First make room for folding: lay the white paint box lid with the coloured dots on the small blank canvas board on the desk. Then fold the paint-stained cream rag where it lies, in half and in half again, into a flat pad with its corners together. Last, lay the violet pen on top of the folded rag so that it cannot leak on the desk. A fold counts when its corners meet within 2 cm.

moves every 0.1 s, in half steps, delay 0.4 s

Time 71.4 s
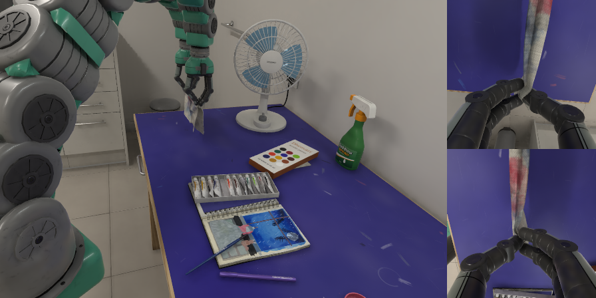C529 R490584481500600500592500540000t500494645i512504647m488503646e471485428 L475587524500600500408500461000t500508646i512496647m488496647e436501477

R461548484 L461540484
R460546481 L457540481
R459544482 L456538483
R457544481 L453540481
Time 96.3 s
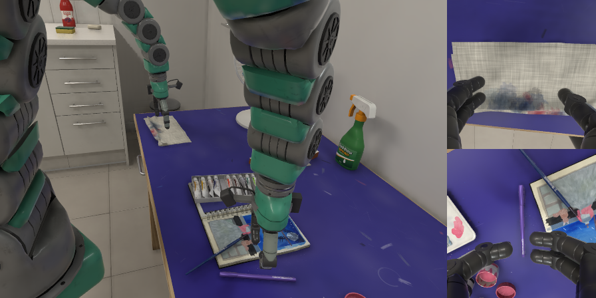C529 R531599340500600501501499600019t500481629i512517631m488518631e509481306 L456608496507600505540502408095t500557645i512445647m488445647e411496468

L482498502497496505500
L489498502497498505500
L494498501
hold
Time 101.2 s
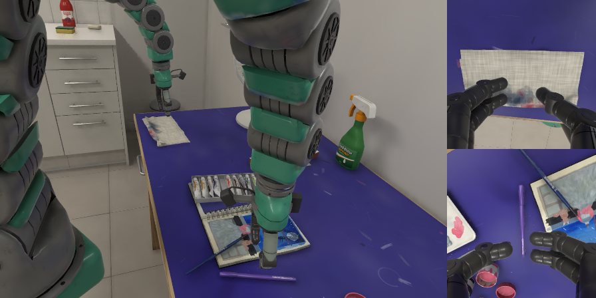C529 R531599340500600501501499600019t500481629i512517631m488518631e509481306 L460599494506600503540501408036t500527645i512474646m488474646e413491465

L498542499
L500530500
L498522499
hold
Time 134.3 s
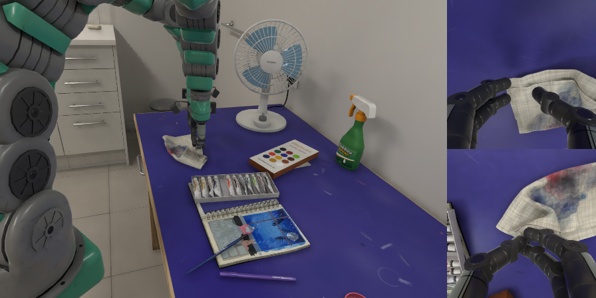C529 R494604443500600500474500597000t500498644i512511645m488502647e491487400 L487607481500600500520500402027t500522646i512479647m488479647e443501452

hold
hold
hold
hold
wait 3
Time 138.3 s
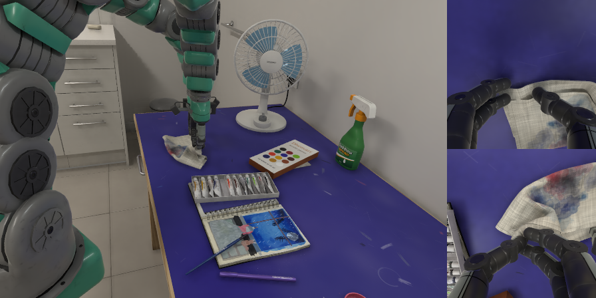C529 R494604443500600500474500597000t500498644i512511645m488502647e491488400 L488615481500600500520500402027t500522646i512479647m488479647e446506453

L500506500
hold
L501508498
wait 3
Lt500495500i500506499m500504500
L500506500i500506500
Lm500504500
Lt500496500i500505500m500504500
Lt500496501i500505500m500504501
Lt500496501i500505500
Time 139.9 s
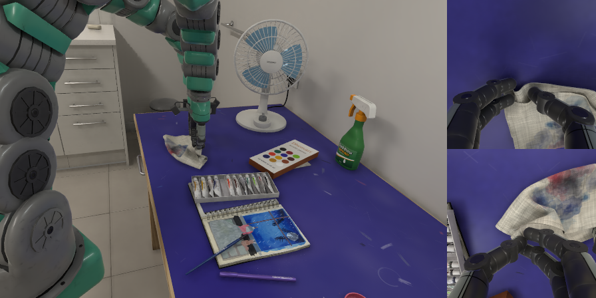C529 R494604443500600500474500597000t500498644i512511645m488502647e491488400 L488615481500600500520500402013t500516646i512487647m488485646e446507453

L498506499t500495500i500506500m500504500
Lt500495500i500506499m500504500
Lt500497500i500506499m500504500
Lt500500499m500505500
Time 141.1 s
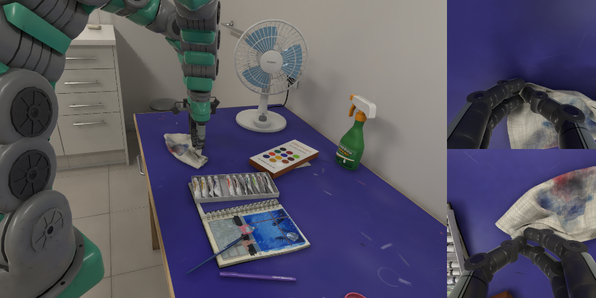C529 R494604443500600500474500597000t500498644i512511645m488502647e491488400 L488615481500600500520500402000t500509646i512496647m488496647e446506453

hold
R497488505 L493488503
R492472509 L488470507
R488462511 L486454510
R485458512 L485446512500498500500
R482456512499502502500 L482444512
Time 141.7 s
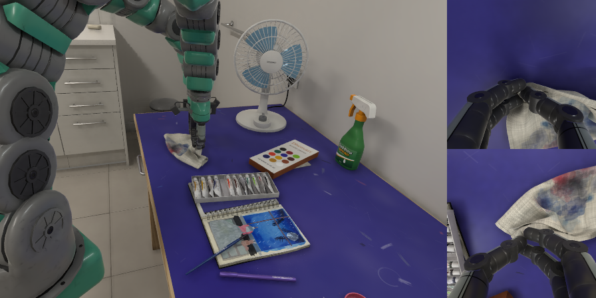C529 R494604443500600500474500597000t500498644i512511645m488502647e491488400 L488615480500600500520500402000t500507645i512498647m488496646e446507453

R483458511 L481446511
R484458513 L482446509
R484458513 L483444511
R486458514498502499500 L485446512
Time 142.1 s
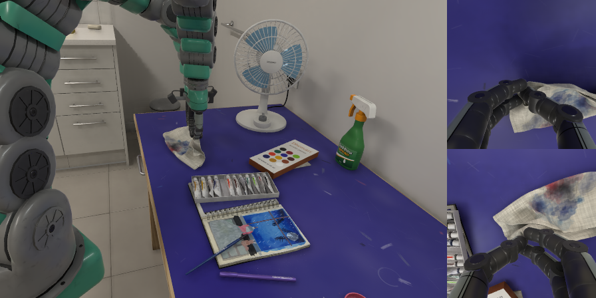C529 R492595446500600501474500597000t500498644i512511645m488502647e488483399 L485605483501600500521500402000t500507645i512499646m488495647e441500454

R485456516 L482448512
R482458517 L481448511
R479460517 L480448513499498502500
R479460517500502500500 L480448516
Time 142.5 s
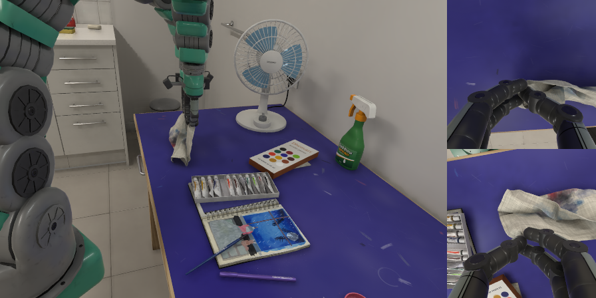C529 R488586448500600500475500597000t500498644i512511645m488502647e484478398 L481593485501600500521500402000t500507645i512499646m488495647e436492454

R478460522 L476450518
R478462522500502500500 L471452519
R477464521 L468456522
R474466521500502500500 L468460522502498501500
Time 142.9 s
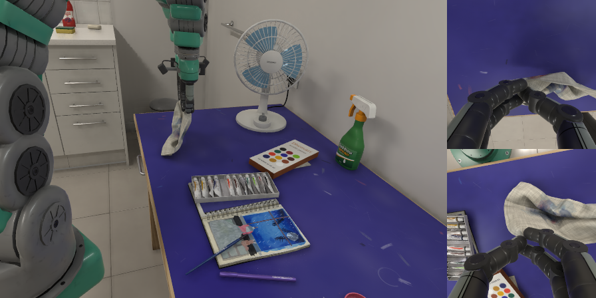C529 R484577452500600500476500597000t500498644i512511645m488502647e480473399 L477582488500600500522500402000t500507645i512499646m488495647e431485455

R475466524 L466462523
R475466524500502500500 L463462523499498502500
R473468523 L462460525
R473468523500502500500 L463462526500498500500
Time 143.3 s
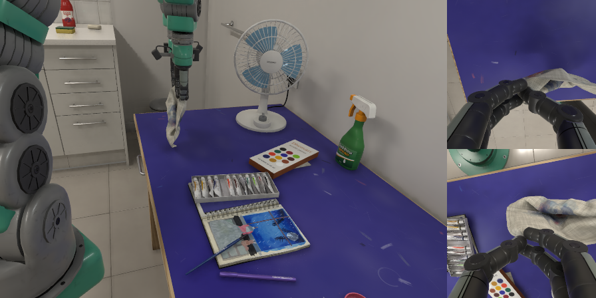C529 R479569456500600500477500597000t500499644i512511645m488502647e475470401 L470572492500600500522500403000t500506645i512499646m488495647e425478456

R472468525 L463464526
R475468524 L463464523
R475468524500502500500 L463464523
R473468523 L463466523499498502500
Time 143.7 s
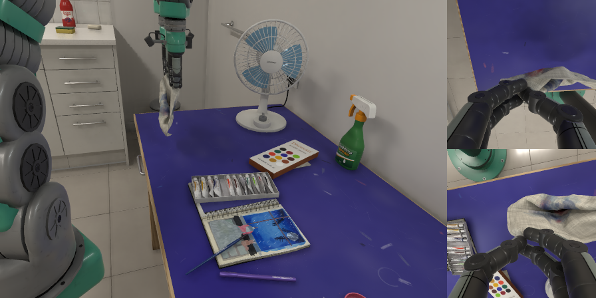C529 R474562461500600500479500598000t500499644i512511645m488502647e469467403 L463564497500600500524500403000t500506645i512499646m488495647e418474457

R475468524500502500500 L463466523
R477472521 L467468521
R483480515 L473474518
R492488509 L483484511
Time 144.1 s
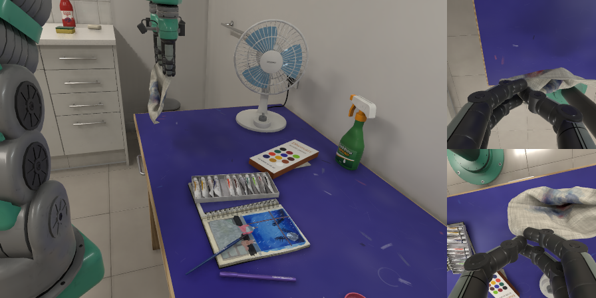C529 R468555467500600500480500598000t500498644i512511645m488502647e463464407 L455556502500600500524500403000t500506645i512499646m488495647e412469459

hold
R499498502
hold
L502500501500498500500
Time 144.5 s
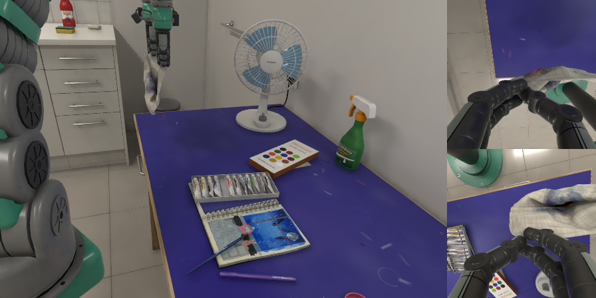C529 R464549470500600500481500598000t500498644i512511645m488502647e458463410 L448550506500600500525500403000t500506645i512499646m488495647e407467460

hold
L500500500
hold
hold
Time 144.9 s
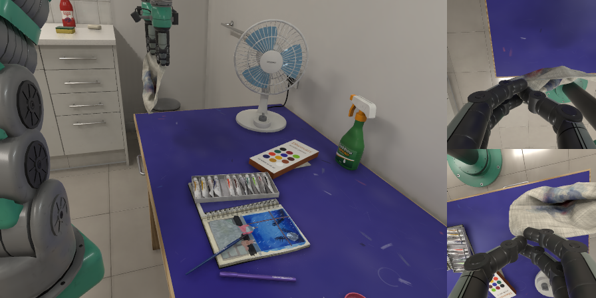C529 R464549471500600500481500598000t500498644i512511645m488502647e458463410 L448550507500600500525500403000t500506645i512499646m488495647e407466461

R498512496 L498512499
R494530494 L496530495
R496546492 L496546492
R500556493501500498500 L498556492
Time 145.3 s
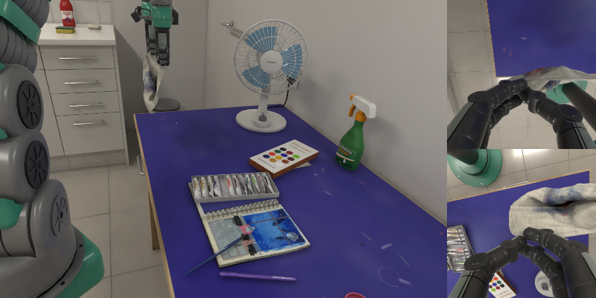C529 R464549471500600500481500598000t500498644i512511645m488502647e458463410 L448549507500600500526500403000t500506645i512499646m488495647e407466461

R509560494e515528503 L508560496501500498500
R519560500502502497500 L517560499502500497500e502534511
R525564502502500497500 L526562505502500494500e508540513
R531564504502500494500 L533564505502500494500
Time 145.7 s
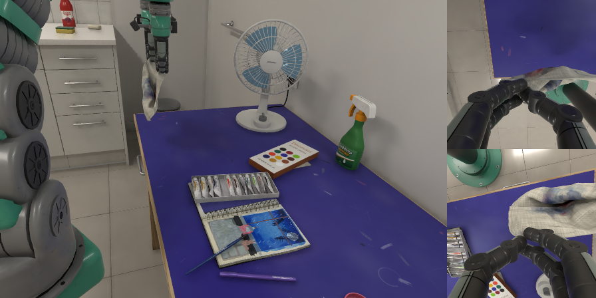C529 R463556469500600500481500598000t500498644i512511645m488502647e458465410 L447557506500600500526500403000t500506645i512499646m488495647e406468461

R536560507503500495500 L534562506503500495500
R538560508503500495500 L539560507504502493500
R539560509503500495500 L539558507504500493500
R539560509502500494500 L539560509504500493500
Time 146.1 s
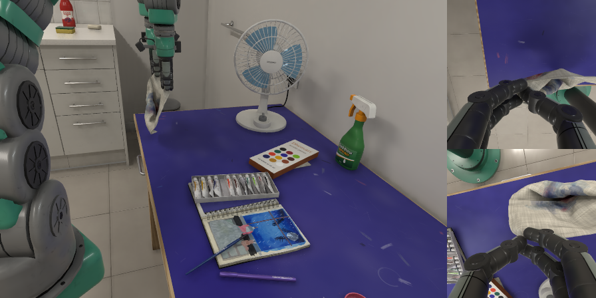C529 R467570470503600501481500598000t500499644i512511645m488502647e462471412 L451570506502600501526500403000t500506645i512499646m488495647e407475464

R541558510503500495500 L543558511503500492500
R543556511504500493500 L544558510502500494500
R544556510504500493500 L546554511504500493500
R544556510503500495500 L546554511504500493500
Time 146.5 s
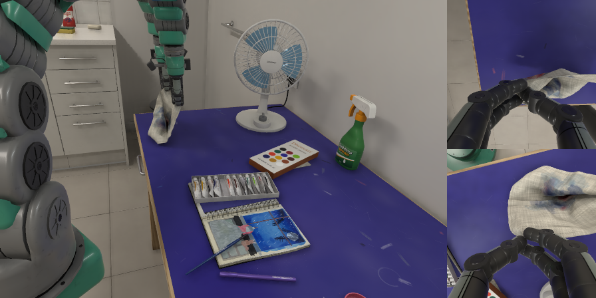C529 R475582471506600502481499598000t500499644i512511645m488502647e465479416 L460583508506600503526501403000t500506645i512499646m488495647e413484466

R546554511503500495500 L546554514504500493500
R547548512503500495500 L548548515
R548542515503500495500 L548544515503500495500
R547536516 L548538515503500495500
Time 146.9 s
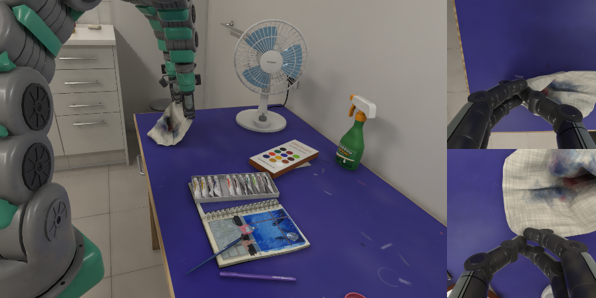C529 R485595474510599504481498598000t500498644i512510645m488502647e469487420 L469595510510599504526502403000t500506645i512499646m488495647e422493468

R547532516502500497500 L549532516503500495500
R547530519503500495500 L548532515502500497500
R542528516 L545528515502500497500
R537526513502500497500 L540526512502500497500
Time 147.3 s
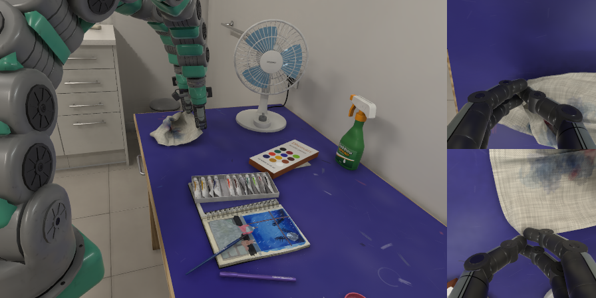C529 R495605477513599505481497598000t500499644i512510645m488502647e474495424 L479605513513599505526502403000t500506645i512499646m488495647e431504469

R525516509 L529516507
R511506505
hold
hold
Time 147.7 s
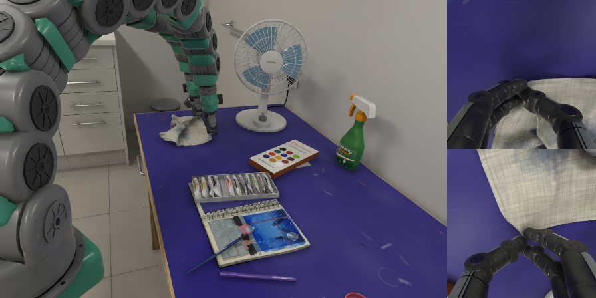C529 R505612480515599506481497598000t500499644i512510645m488502647e479504428 L489612516515599506526502403000t500506645i512499646m488495647e442516468

hold
hold
hold
L502500501t500487493
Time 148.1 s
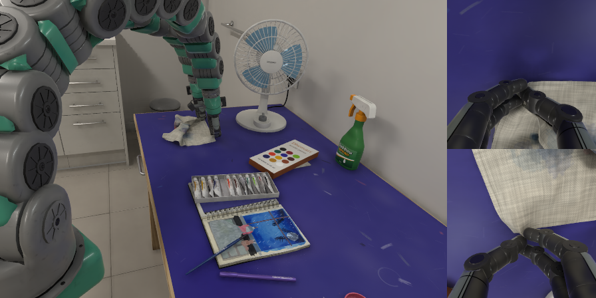C529 R507613481516599507481496598000t500499644i512510645m488502647e479505429 L491613517516599507526503403000t500506645i512499646m488495647e443518468

L505500503t500493495i500503497m500505496
L505498503t500506499i500490500m500493499
L505498503t500517501i500477502m500485500
L505498503t500519502m500483501
L506500502t500513501i500485501
L504498501t500505500m500494500
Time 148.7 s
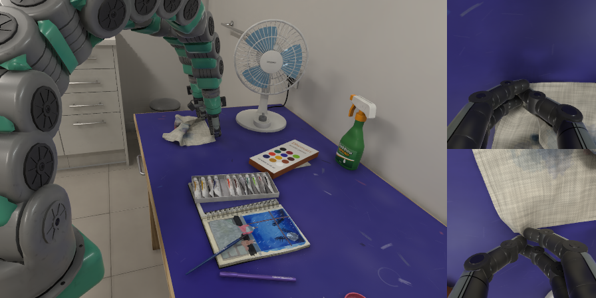C529 R507612481516598507481496598000t500499644i512510645m488502647e479505429 L492613517516599507526503403000t500506644i512501644m488494646e443518468

L503494502
L503480502501500498500
L502464501
L497444498501502498500
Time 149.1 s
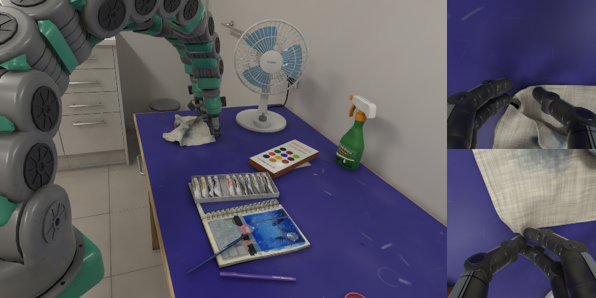C529 R507612481516598507481496598000t500499644i512510645m488502647e479505429 L493613518516599507526503403028t500523646i512479646m488478647e444519468

L488434492501506498500e479450488
L468444479499514504500
L447460465498524513500
L432478455497532519500
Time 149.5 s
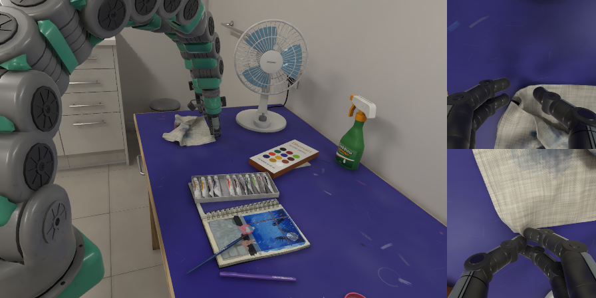C529 R507612481516599507481496598000t500499644i512510645m488502647e479505429 L493605518517598508526503403029t500524645i512477646m488477646e443514468

L427484451494536520500
L430494446493538522500
L433500441492542519500
L446510433494548513500
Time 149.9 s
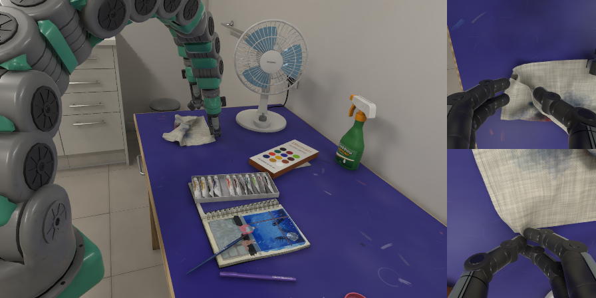C529 R507612481516599507481496598000t500499644i512510645m488502647e479505429 L485596513513599507513505401029t500524645i512477646m488477646e437504466

L460518426496550507500
L471522428498550503500
L474522435497546501500
L481514449497536501500
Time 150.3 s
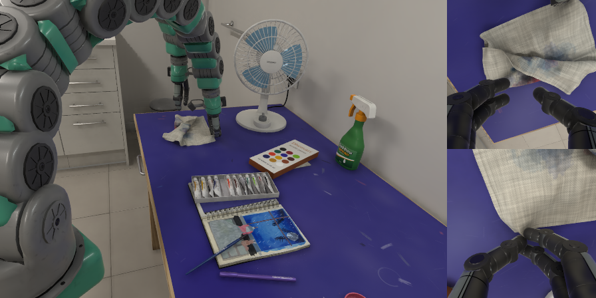C529 R507612481516599507481496598000t500499644i512510645m488502647e479505429 L471596500501600502483502401029t500524645i512477646m488477646e430494464

L485512461497524501500
L493508481497514501500
hold
L500500500
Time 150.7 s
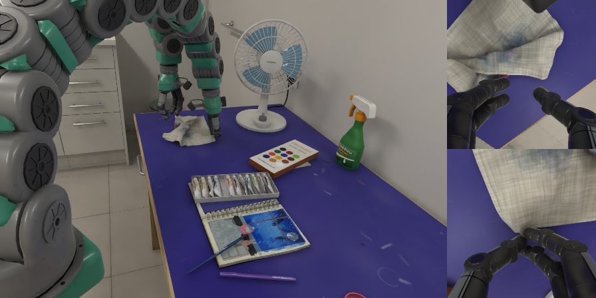C529 R507612481516599507481496598000t500499644i512510645m488502647e479505429 L464600486501600501451501413029t500524645i512477646m488477646e424489460

hold
hold
hold
hold
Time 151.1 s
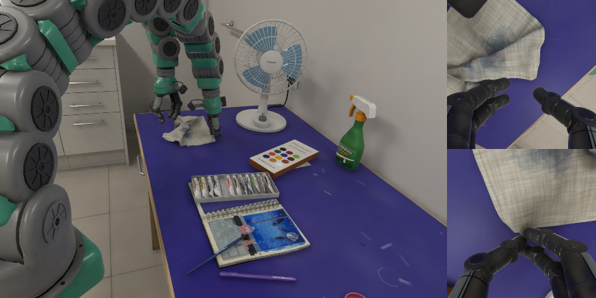C529 R507612481516598507481496598000t500499644i512510645m488502647e479505429 L463601482500600500443500418029t500524645i512477646m488477646e422488459

L501504498500488500500t500499500
L502506497500476500500t500494498i500504499m500504499
L502508497500468500500t500498500i500501500m500501500
L501510496500462500500t500494498i500505499m500505499
L502510494500458500500t500500501i500500501m500500501
L502510494500458500500t500502501
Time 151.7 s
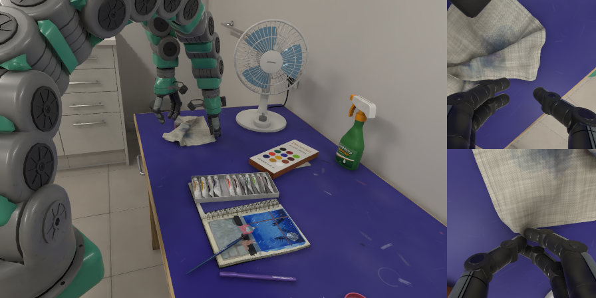C529 R507612481516598507481496598000t500499644i512510645m488502647e479505429 L463601482500600500448500414029t500523645i512477646m488477646e422489459

L503510495500458500500
L503512495500458500500
L503510495500458500500
L502510494500458500500
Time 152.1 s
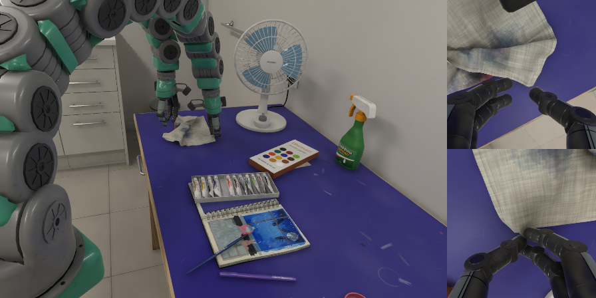C529 R507612481516598507481496598000t500499644i512510645m488502647e479505429 L464603481500600500474500403022t500519645i512480646m488480646e424489458

L503510495500458500500
L503512495500460500500
L503516495500462500500e504510501
L502522494500464500500
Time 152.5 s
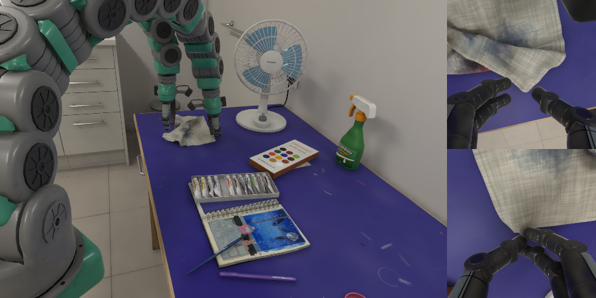C529 R507612481516598507481496598000t500499644i512510645m488502647e479505429 L464606480500600500505500400026t500522646i512479647m488479647e427490457

L502530494500476500500
L499534497
L500528500
L500520500
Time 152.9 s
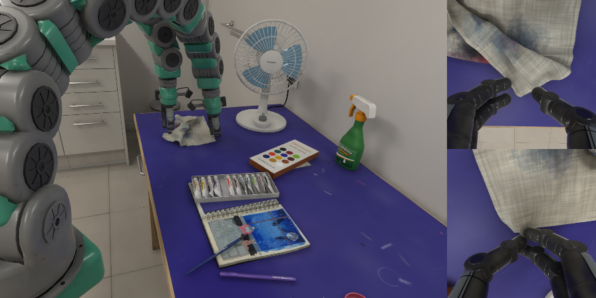C529 R507612481516598507481496598000t500499644i512510645m488502647e479505429 L465609479500600500534500406026t500522646i512479647m488479647e429491456

L500512500501500498500
hold
hold
Lt500497500i500503500m500503500
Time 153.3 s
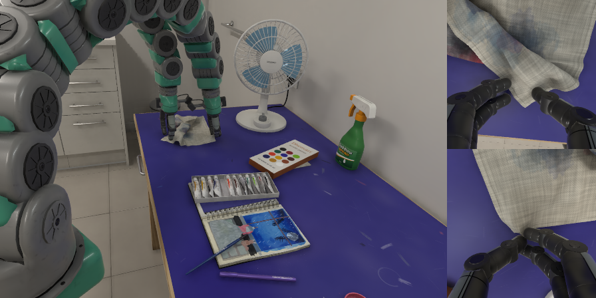C529 R507612481516598507481496598000t500499644i512510645m488502647e479505429 L465615478499600500541500409026t500522646i512479647m488479647e431496457

Lt500495500i500505500m500506500
hold
Lt500495500i500504500m500506500
Lt500496500i500504500m500506500
Lt500496500i500504500m500506499
